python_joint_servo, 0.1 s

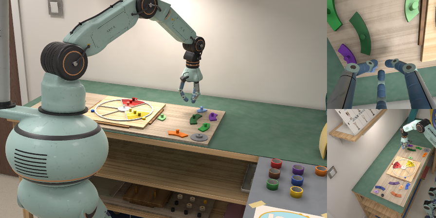R joints 28 52 69 5 52 -80, 531 -296 77, -1 1 -100, 65 76 0, 21, tips 0 -19 147, 15 9 146, -16 9 147. Torso joints 266. Base. Camera -1238 -747 734, 89 29 -36, 32 -95 2
arm.servo_j([0.488, 0.912, 1.209, 0.088, 0.903, -1.402])
arm.gripper.move(0.021)
arm.move_thumb(0.000, -0.019, 0.147)
arm.move_index(0.015, 0.009, 0.146)
arm.move_middle(-0.016, 0.009, 0.147)
torso.move(0.266)
base.move(0.000, 0.000, 0.000)

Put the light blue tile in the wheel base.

arm.servo_j([0.507, 1.042, 0.955, 0.083, 1.018, -1.425])
